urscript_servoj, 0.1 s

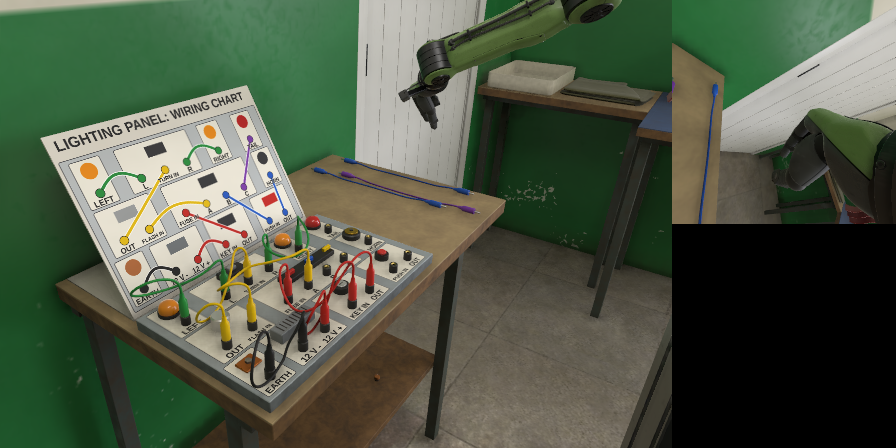R joints -16 52 71 -68 76, 246 -684 972, -36 -28 -89, 29 -94 18, 11, tips 15 28 125, 15 65 126, 6 43 75, -10 40 66. Torso joints 939. Camera 473 528 1332, 0 -88 -47, -100 0 1
servoj([-0.2728, 0.9132, 1.2395, -1.1844, 1.3184])
rq_move(226)
set_thumb([0.015, 0.028, 0.125])
set_index([0.015, 0.065, 0.126])
set_middle([0.006, 0.043, 0.075])
set_ring([-0.010, 0.040, 0.066])
set_torso([0.939])

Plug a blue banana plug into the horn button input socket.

servoj([-0.1593, 0.8833, 1.1736, -1.3483, 1.2769])
rq_move(224)
